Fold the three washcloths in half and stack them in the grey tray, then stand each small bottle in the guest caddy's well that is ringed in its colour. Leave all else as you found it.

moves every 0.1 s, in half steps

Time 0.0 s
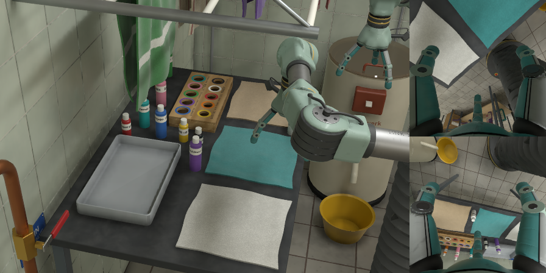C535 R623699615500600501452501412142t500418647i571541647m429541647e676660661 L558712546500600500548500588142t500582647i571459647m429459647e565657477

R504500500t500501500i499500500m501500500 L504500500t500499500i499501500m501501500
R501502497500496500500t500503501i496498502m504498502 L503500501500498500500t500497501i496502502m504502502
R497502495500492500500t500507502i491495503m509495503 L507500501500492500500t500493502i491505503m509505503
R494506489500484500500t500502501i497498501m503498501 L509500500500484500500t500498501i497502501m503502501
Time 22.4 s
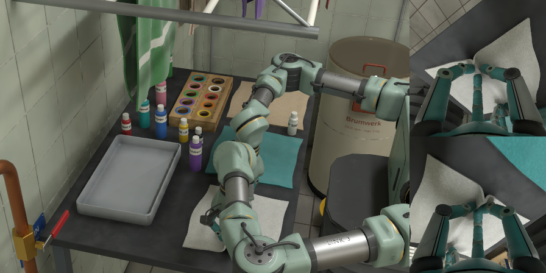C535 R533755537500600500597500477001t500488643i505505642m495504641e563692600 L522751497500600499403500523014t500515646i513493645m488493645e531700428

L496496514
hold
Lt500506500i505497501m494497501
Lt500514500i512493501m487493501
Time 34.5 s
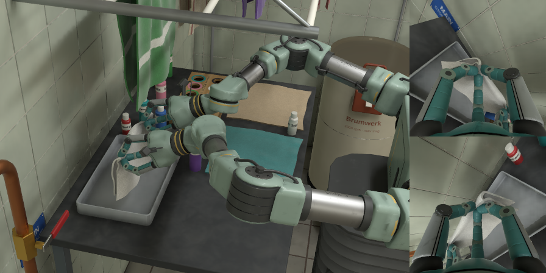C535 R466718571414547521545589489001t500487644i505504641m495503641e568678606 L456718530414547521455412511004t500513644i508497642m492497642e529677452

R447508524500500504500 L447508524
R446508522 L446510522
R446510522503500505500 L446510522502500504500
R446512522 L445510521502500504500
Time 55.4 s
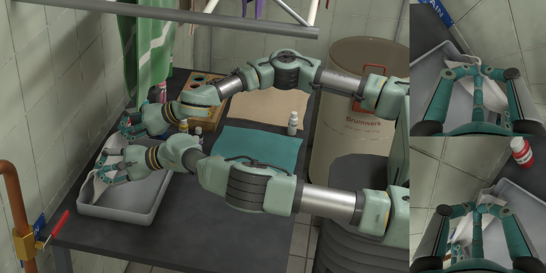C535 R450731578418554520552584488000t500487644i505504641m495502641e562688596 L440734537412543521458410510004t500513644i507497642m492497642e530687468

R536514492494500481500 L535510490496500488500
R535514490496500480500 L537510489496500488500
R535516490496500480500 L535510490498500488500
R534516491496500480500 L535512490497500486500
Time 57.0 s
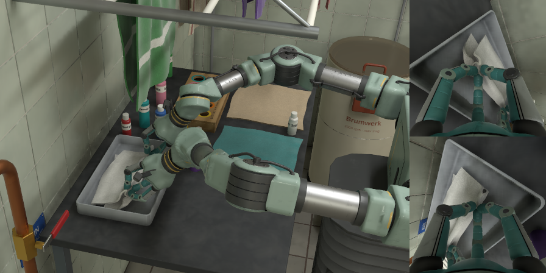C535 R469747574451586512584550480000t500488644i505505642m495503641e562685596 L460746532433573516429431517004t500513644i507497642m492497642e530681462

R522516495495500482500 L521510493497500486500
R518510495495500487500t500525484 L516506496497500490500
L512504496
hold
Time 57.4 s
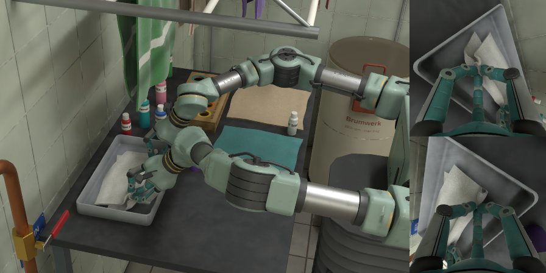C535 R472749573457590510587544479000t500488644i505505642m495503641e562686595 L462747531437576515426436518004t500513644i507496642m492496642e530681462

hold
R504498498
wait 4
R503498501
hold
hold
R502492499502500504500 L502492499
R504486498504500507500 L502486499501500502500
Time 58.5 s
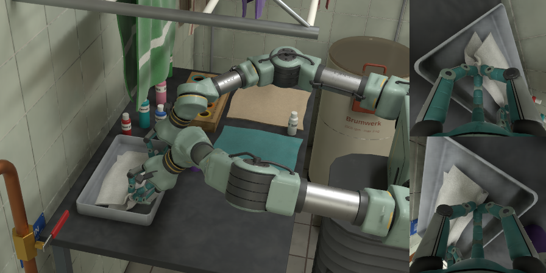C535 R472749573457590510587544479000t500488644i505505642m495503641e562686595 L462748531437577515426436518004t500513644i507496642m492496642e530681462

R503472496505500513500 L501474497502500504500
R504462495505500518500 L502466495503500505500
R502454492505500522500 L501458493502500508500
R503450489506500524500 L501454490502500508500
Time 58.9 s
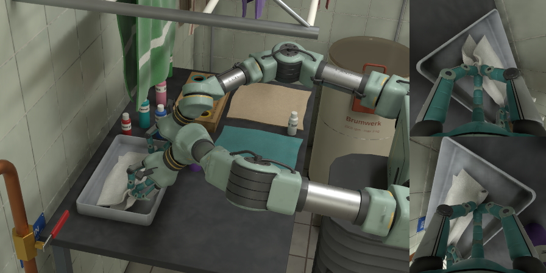C535 R472745573450586512583552480000t500488644i505505642m495503641e563683598 L462743531435575515427434518004t500513644i507496642m492496642e530678461

R502448487505500527500 L501454490502500508500
R502446487505500527500 L500452487502500508500
R503448485506500524500 L500450487
R504446482506500519500 L502448483503500505500
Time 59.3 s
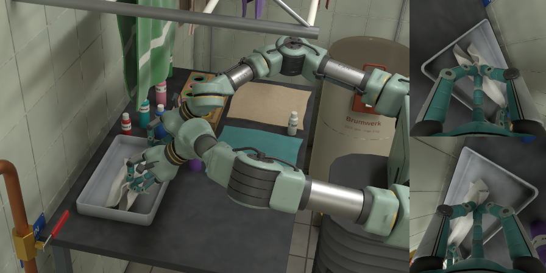C535 R471737571438577515575563482000t500488645i505505642m495503641e566679601 L461736529432572516430430517004t500513644i507497642m492497642e530674458

R506446478503500514500t500525483 L505446479502500504500
R511446474 L510448472
R515448469501500506500 L515446469
R519450464 L520450466
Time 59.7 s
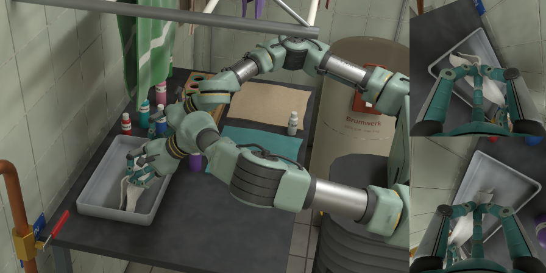C535 R472728567434573516571568483000t500488645i505505642m495502641e566675601 L462728526431571517431429516004t500513644i507497642m492497642e531669453

R523454463502500504500 L523452463
R528460460502500504500e500468484 L526458461
R534470461501500502500e501470486 L533468460499500498500
R540480460499500498500 L540480460497500495500
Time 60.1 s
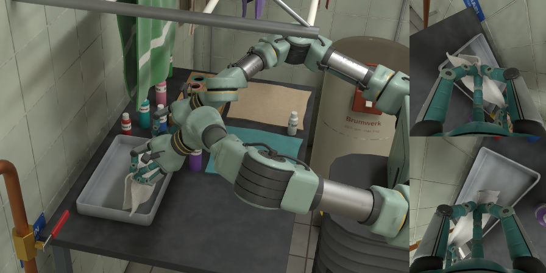C535 R476722561432571517570570484000t500488645i505505642m495502641e567669599 L466722520431571517431429516004t500513644i507497642m492497642e533664446

R545488462498500492500 L545488462498500492500
R549494464498500488500 L549494464497500490500
R552498465497500486500 L552498465497500490500
R552498465497500486500 L552500465497500490500
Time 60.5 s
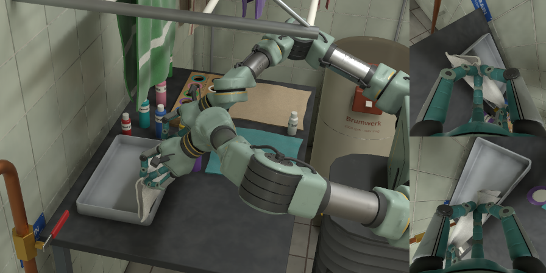C535 R483721555436575516573566483000t500488645i505505642m495502641e567665598 L473721514435574516428433517004t500513644i507496642m492497642e535661440

R553500467496500484500 L553500467497500490500
R551502468496500484500 L553502467498500488500
R553504471495500482500 L555504470498500488500
R552508474495500482500 L553508471498500488500
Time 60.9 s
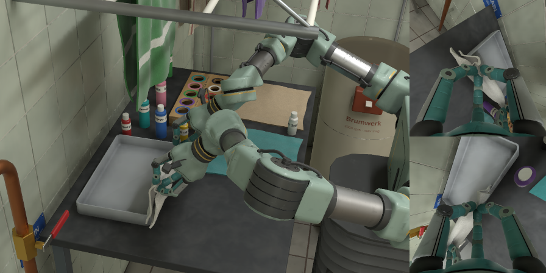C535 R491722550442581514578559481000t500488645i505505642m495503641e568663597 L481722508439578515424437518004t500513644i507496642m492496642e537659434

R549514478496500480500 L554514478497500490500
R550520482495500478500 L551520481497500490500e504498486
R547528486495500478500 L551528486497500490500
R545532491496500480500 L549532489498500492500
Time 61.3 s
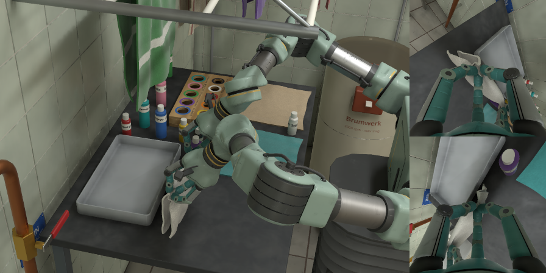C535 R499725547452587512585550480000t500488644i505505642m495503641e568663597 L489725505443581514421441519004t500513644i507496642m492496642e538658431

R543536495496500480500 L548536492498500492500
R543536495496500480500 L546538493498500492500
R542536493494500481500 L546538493498500492500
R542538493494502481500 L546538493498500492500
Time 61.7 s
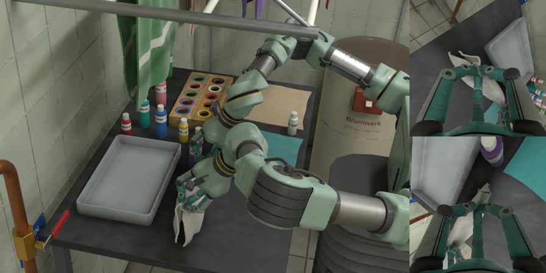C535 R506732546462592510589539479000t500488644i505505642m495503642e567666598 L497731504447584513419445520004t500513644i507496642m492496642e537660430

R542536493495502478500 L547536490
R541536491495500478500 L547536490497500495500
R541536491494500476500 L546538489
R542538489494500476500 L547538490
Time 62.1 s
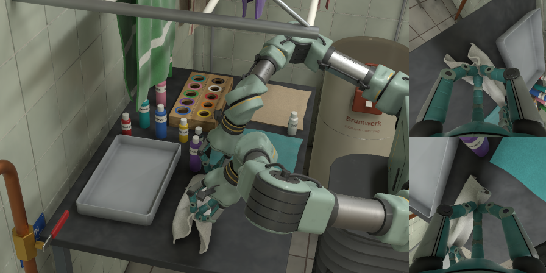C535 R512738544473596507593528478001t500488644i505505642m495503642e566669598 L504737502449585512417448520004t500513644i507496642m492496642e536662429

R541538491494500476500 L547538490501500497500
R541540491495500478500 L547538490501500497500e493518504
R540540490495500478500 L546540489
R540540490495500478500 L544540490499500498500
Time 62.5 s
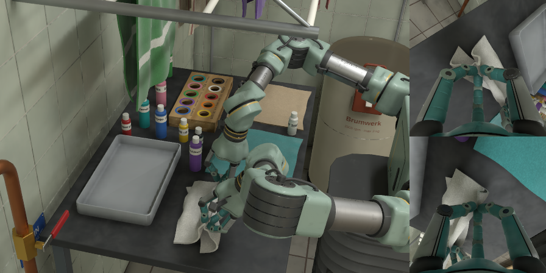C535 R519745543485599504596515477001t500488644i505505642m495503642e565673599 L511744501450586512417449520004t500513644i507496642m492496642e535665429

R538538491495500478500 L543538491499500498500
R535536493496500480500 L538536491498500496500
R527528495496500484500 L533530494
R520522496498500488500 L522520495
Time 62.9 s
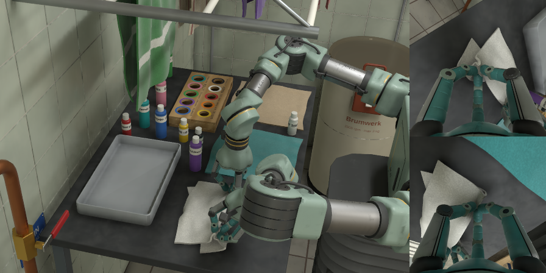C535 R525751541497600502597504477001t500488644i505506643m495503642e564678598 L517750499451587512416450520004t500513644i507496642m492496642e534668430

R512512498498500492500 L514512497
hold
hold
hold
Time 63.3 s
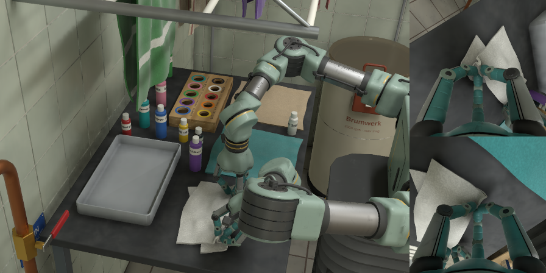C535 R526752541500600501597500477001t500488644i505506643m495503642e564679598 L518752499452587512416450520004t500513644i507496642m492496642e534669431

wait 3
L503498501
hold
hold
L501498502t500478486i476513480m525513480
Lt500481489i480511485m521511485
Lt500483491i481510487m519510487
Lt500489494i488506492m513507492
Lt500501499i501499500m499499500
Lt500509502i511493504m490493504
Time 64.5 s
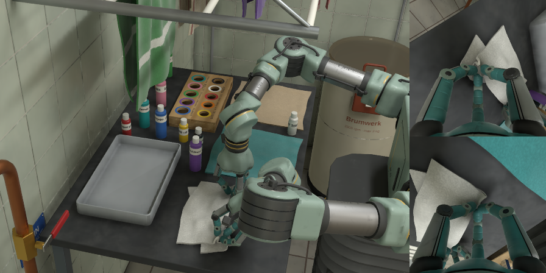C535 R526752541500600501597500477001t500488644i505506643m495503642e564679598 L518752499452587512416450520007t500514645i508496643m491496643e534669431

L502498499t500510502i512492504m488492504
Lt500509502i511493503m488492504
Lt500503501i508496502m491494502
Li507496502m493495502
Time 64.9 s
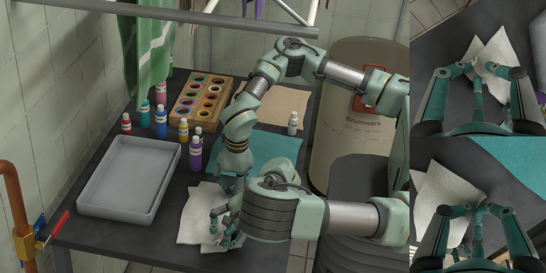C535 R526752541500600501597500477001t500488644i505506643m495503642e564679598 L518752499452587512416450520028t500524647i517490645m481489646e534669431

Lt500499500i507496502m494496502
Li507496502m494496502
hold
Ri475482476
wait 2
L506498499499500498500i506496502m495495502
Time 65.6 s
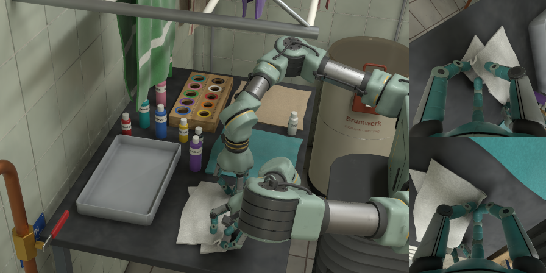C535 R526752541500600501597500477001t500489644i505506643m495503642e564679598 L518752499452587512416450520031t500523647i520489646m479489647e534669431

L508494498500500496500t500503500i508495502m493494502
L512486498497500490500i508494502
L516480496497500486500t500504500i509494501m492493501
L512478498496500480500t500503500i507495500
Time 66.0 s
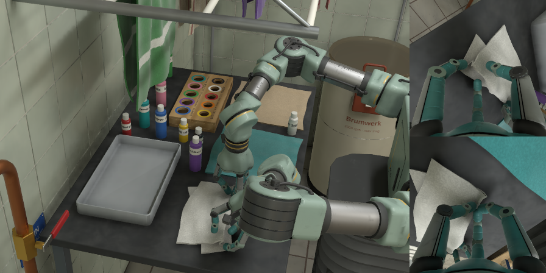C535 R526752541500600501597500477001t500489644i505506643m495503642e564679598 L520750499455589511414454521044t500527647i527484648m473484648e534668430

L509478500494500476500t500503500i500500499m499499499
L504480500495500473500i497502499m503502499
L501482502494500472500t500502500m503503499
L498486501494500472500
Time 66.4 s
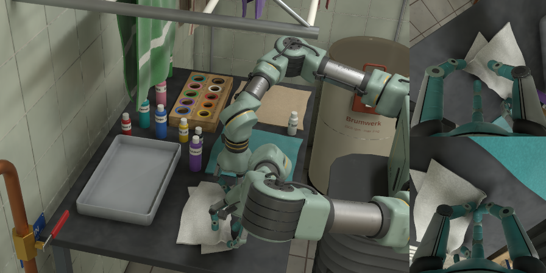C535 R526752541500600501597500477001t500489644i504506643m495503642e564679598 L521748498468594508408467522046t500530647i527484647m473483647e535666429

L495488503493500470500t500502500i500501500m500501500
L493490504493500470500m499500500
L489490506493500470500t500502500i501499500e495498521
L488492507494500472500i501499500
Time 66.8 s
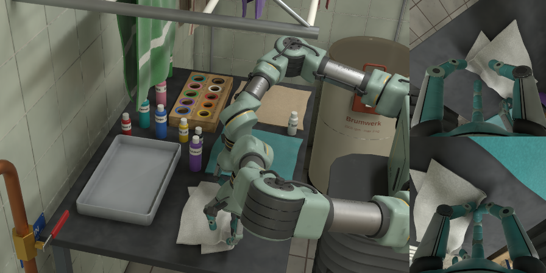C535 R526752541500600501597500477001t500489644i504506643m494503642e564679598 L520747499484599504404483523047t500532647i527485647m473484647e535666430

L484492509494500472500m499499500
L483494507494500476500t500501500
L488496507497500481500
L491496505
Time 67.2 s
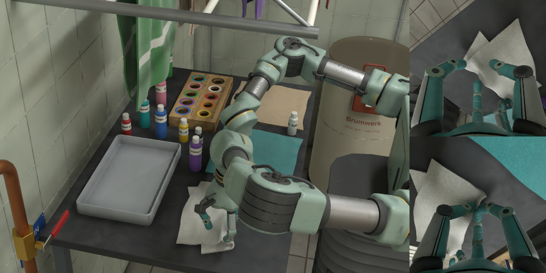C535 R526752541500600501597500477001t500489644i504506643m494503642e564679598 L518746500497600501403497523049t500533647i528484647m472484647e534666434

hold
L501498502499500498500
hold
L503498501
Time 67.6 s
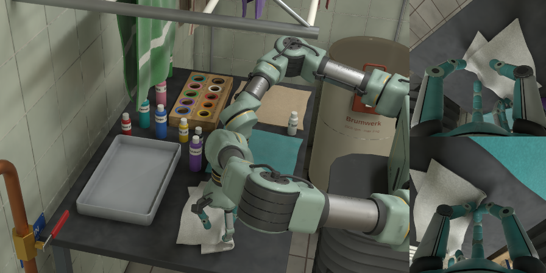C535 R526752541500600501597500477001t500489644i504506642m494503642e564679598 L517746500500600500403500523050t500533647i528484647m472483647e534667434

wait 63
L504498500
L510500501
L514504501
L518508504
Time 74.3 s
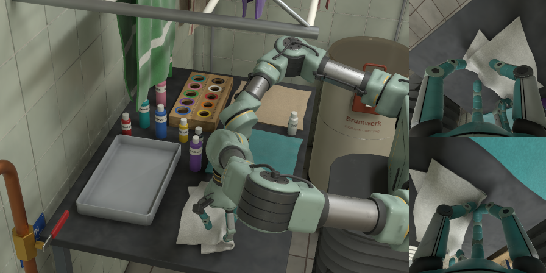C535 R526752541500600501597500477001t500488644i504506642m494503642e564679598 L518746500500600500403500523050t500533647i528484647m472483647e534667435

L518512504
L516514505
L511516503498500501500
L508518502
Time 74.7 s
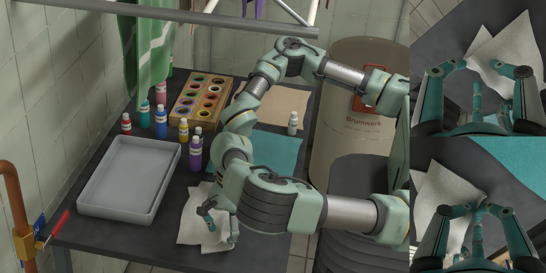C535 R526752541500600501597500477001t500488644i504506642m494503642e564679598 L520748501500600500403500523050t500533647i528484647m472483647e533668435

L505518502
L503514501
L503508501
hold
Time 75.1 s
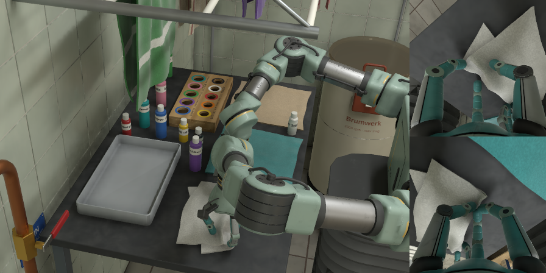C535 R526752541500600501597500477001t500488644i504506642m494503642e564679598 L520751501500600500403500523050t500533647i528484647m472483647e533669436

hold
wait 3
L502500499
L502502499502500499500
L503504501
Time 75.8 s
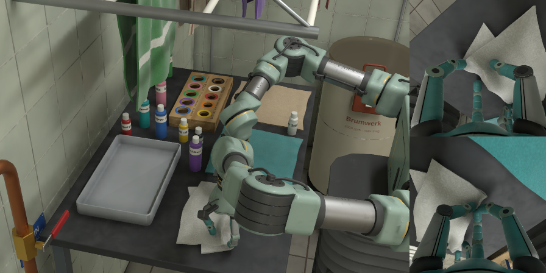C535 R526752541500600501597500477001t500488644i504506642m494503642e564679598 L520752501500600500403500523050t500533647i528484647m472483647e532670436

L503504501
L503504501
L503504501
L503506501
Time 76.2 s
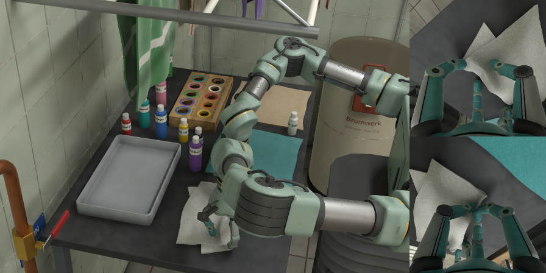C535 R526752541500600501597500477001t500488644i504506642m494503642e564679598 L521753501500600500403500523049t500533647i528484647m472483647e532671436

Li501499500
hold
Lt500499499i499501499m502501499
Rm526486477 L504502498t500494498i493504498m508505497
Lt500488496i485509495m515509494
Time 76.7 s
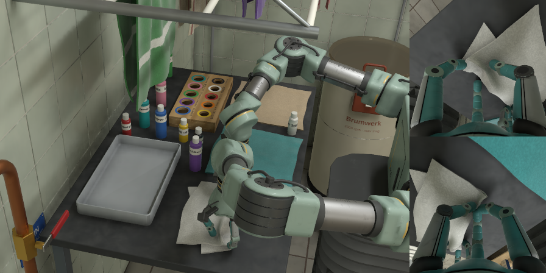C535 R526752541500600501597500477001t500488644i504506642m494503642e564679598 L520753501500600500403500523046t500532646i527485646m474485646e532671436

L504502495t500478492i474515488m525515487
L504502495t500472487i468518479m531518480
L504500495t500478490i476514484m523513485
L503500496t500487495i486508492m515508492
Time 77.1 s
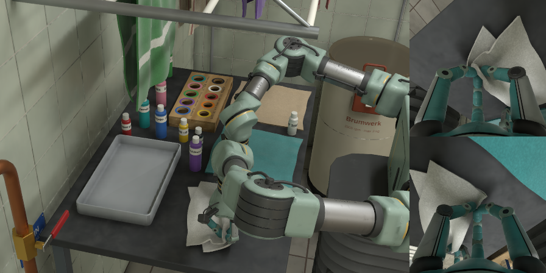C535 R526752541500600501597500477001t500488644i504506642m494503642e564679598 L521754501500600500403500523006t500514640i507495638m492496638e532671435

L502502495t500490497i490507495m511506495
L502504495t500490497i490506495m511506495
L502504492t500490497i491506496m510506496
Lt500491497i492505497m509505497
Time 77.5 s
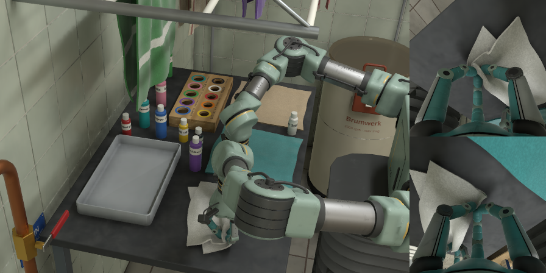C535 R526752541500600501597500477001t500488644i504506642m494502642e564679598 L521754500500600501403500524007t500515643i508495641m492496641e532671435

L502504492t500492497i494504498m507504498
L502504492t500491496i492505496m509504496
L501502490t500489496i491506495m511505495
Lt500486493i486509491m515508491
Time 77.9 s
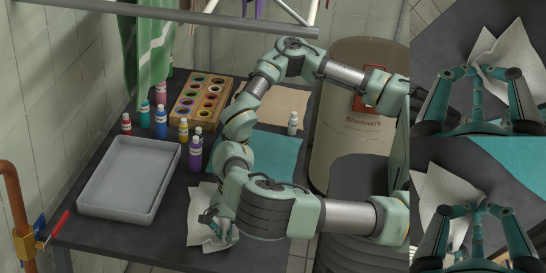C535 R526752541500600501597500477001t500488644i504506642m494502642e564679598 L521754500500600501403500524007t500515644i508495642m491496642e532671434

L501504490t500477486i476514480m525514480
L503504489t500476485i475515479m527515479
Lt500475484i475515478m527515478
L503502489
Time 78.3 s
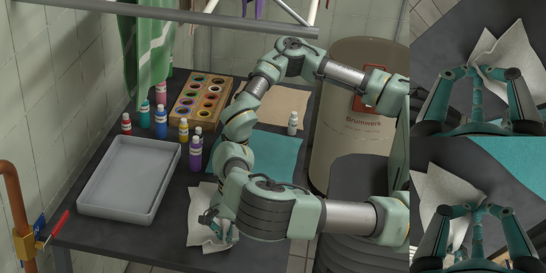C535 R526752541500600501597500477001t500488644i504506642m494502642e564679598 L521753499500600501403500524005t500514644i507495642m492496642e533671433

hold
L501504490
L501504490
hold
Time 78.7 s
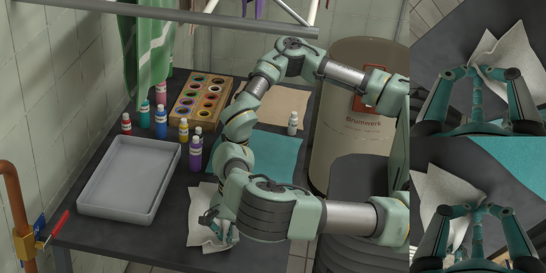C535 R526752541500600501597500477001t500488644i504506642m494502642e564679598 L521753499500600501403500524004t500513644i507495642m492496642e533671433

Li475516478
L502502492
hold
hold
L502504495
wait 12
R502492499 L500496496498500501500
R502484499501500502500 L497488495499500503500
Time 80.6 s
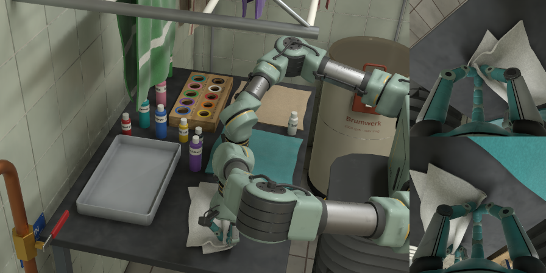C535 R526752541500600501597500477001t500488644i504506642m494502642e564679598 L521753498500600501403500524004t500514644i506495642m492497642e533671432

R504470500500500504500 L494474497500500504500
R504460500502500508500 L489460497501500506500
R505450502500500509500 L487446500500500509500m527514477
R504444503501502511500 L483438502501500511500
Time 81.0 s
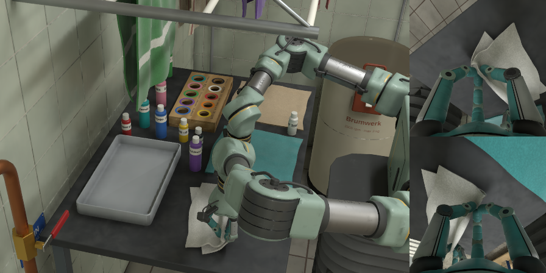C535 R526747541497600501597503477001t500488644i504506642m494502642e565675599 L519749498497600501403497524004t500513644i506495642m492497642e534668432

R504440503501500511500 L482436505501500511500
R502438504502500512500 L481436506502500512500
R501438502504500516500 L482436505502498517500
R497436504505500522500 L483434507505500522500
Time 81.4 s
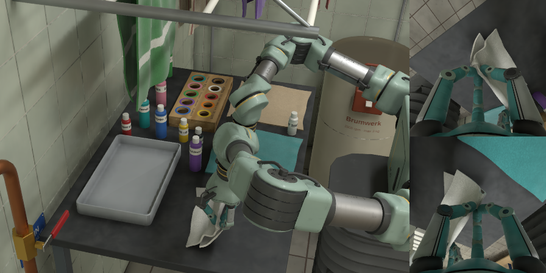C535 R526738541490599502597510477001t500488644i504506642m494502642e567669600 L516739499491600502403491524004t500513644i506495642m492497642e536662431

R493436504507500526500 L483434507507500526500
R488436507508500527500 L484434509508500527500
R484438509508500527500 L484436509506500528500
R479440511506502528500 L482440510506500528500
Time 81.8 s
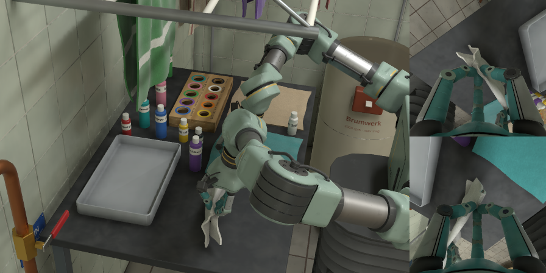C535 R524728542476597506594525477001t500488644i504506642m494502642e570662601 L513729500477597505406476523003t500514644i505495641m493497642e539656430

R474444512506500528500 L480444509507500530500
R471450513507500530500 L476452511507500530500
R467460515507500530500 L471460513507500530500
R461468516507500530500 L463468516507500530500
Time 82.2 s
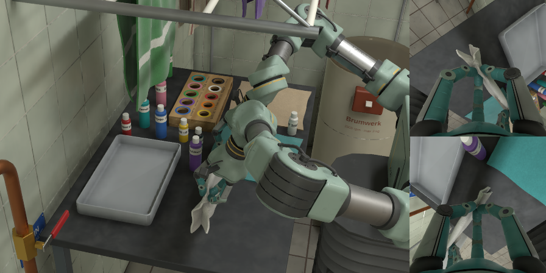C535 R519720544461592509589540478001t500488644i504506642m494502642e573657601 L508721502461592509411460522003t500514644i505495641m493497642e541652429

R456474519506500528500 L456474519507500530500
R450478520508500527500 L450478520508500527500
R447480524507500526500 L446480522507500526500t500475484
R444482523507500526500 L446482522507500526500e494504519
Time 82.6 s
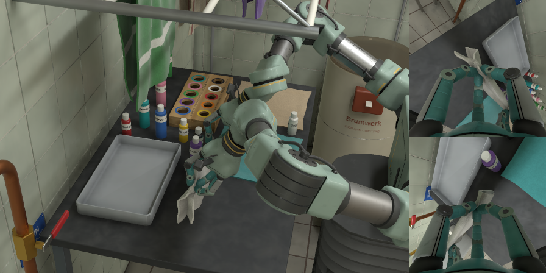C535 R510717548448584513582554480001t500488644i503506642m494502642e573656602 L500717505448585512418447520003t500514644i505495641m493498642e541651430

R444484523506500524500 L444484523507500526500
R445486525506500524500 L444486523506500524500
R444488526506500524500 L444488523506500524500
R445490528506500524500 L443490524506500524500
